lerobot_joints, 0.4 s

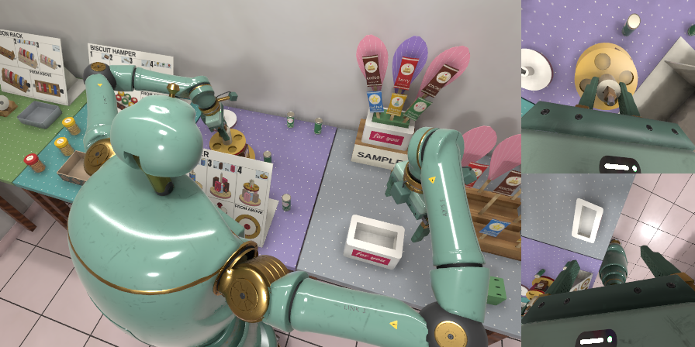R joints 143 69 -110 108 -118 133 -155, 412 -371 378, 0 0 -100, -58 -82 0, 110. L joints 118 64 -123 114 -108 68 -15, 477 288 163, 18 -18 -97, -71 -70 0, 35. Torso joints 294. Base. Camera -59 -420 1049, 42 44 -79, 66 -75 -6
{"right_j1.pos": 143.2, "right_j2.pos": 69.1, "right_j3.pos": -110.5, "right_j4.pos": 108.4, "right_j5.pos": -118.2, "right_j6.pos": 133.5, "right_j7.pos": -154.9, "right_grip.pos": 100, "left_j1.pos": 118.0, "left_j2.pos": 63.7, "left_j3.pos": -122.7, "left_j4.pos": 114.5, "left_j5.pos": -108.4, "left_j6.pos": 67.6, "left_j7.pos": -15.1, "left_grip.pos": 32, "t1.pos": 294.1, "forward.pos": 0.0, "left.pos": 0.0, "turn_left.pos": 0.0}

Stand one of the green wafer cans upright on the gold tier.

{"right_j1.pos": 143.2, "right_j2.pos": 69.1, "right_j3.pos": -110.5, "right_j4.pos": 108.4, "right_j5.pos": -118.2, "right_j6.pos": 133.5, "right_j7.pos": -154.9, "right_grip.pos": 100, "left_j1.pos": 118.0, "left_j2.pos": 63.8, "left_j3.pos": -122.7, "left_j4.pos": 114.5, "left_j5.pos": -108.4, "left_j6.pos": 67.7, "left_j7.pos": -15.2, "left_grip.pos": 41, "t1.pos": 294.0, "forward.pos": 0.1, "left.pos": 0.2, "turn_left.pos": 0.0}
